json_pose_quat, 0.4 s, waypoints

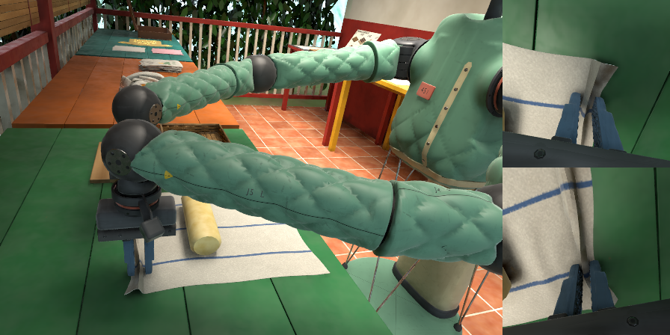R 977 104 813, 0 0 -100, 100 -4 0, 11. L 985 293 813, 0 0 -100, 100 -3 0, 16. Camera 986 750 1226, -32 -84 -44, -95 31 11
{"right": {"position": [0.977, 0.104, 0.813], "rotation": [0.001, 0.720, 0.694, 0.000], "gripper": 0.011}, "left": {"position": [0.985, 0.293, 0.813], "rotation": [0.002, 0.719, 0.695, 0.001], "gripper": 0.016}}

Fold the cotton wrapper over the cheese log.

{"right": {"position": [0.971, 0.103, 0.812], "rotation": [-0.003, 0.720, 0.694, -0.001], "gripper": 0.006}, "left": {"position": [0.979, 0.293, 0.812], "rotation": [-0.001, 0.714, 0.700, 0.000], "gripper": 0.007}}
